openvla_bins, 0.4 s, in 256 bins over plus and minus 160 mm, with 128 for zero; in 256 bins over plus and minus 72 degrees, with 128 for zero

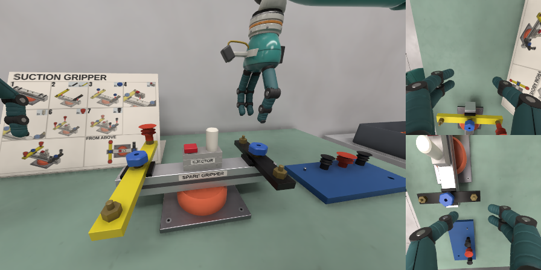R 118 -54 316, -1 94 35, -16 -34 93, 54, tips 0 -36 146, 12 34 146, -12 35 147. L -311 4 193, 0 94 34, -16 -34 93, 69, tips 0 44 145, 12 -43 147, -12 -43 147. Base. Head -24 20. Camera 227, 0 -94 -34

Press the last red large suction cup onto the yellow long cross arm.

193 130 129 128 128 128 110 128 128 128 128 128 128 128 128 128 128 128 128 128 128 128 141 128 128 128 128 128 128 128 128 128 128 128 128 128 128
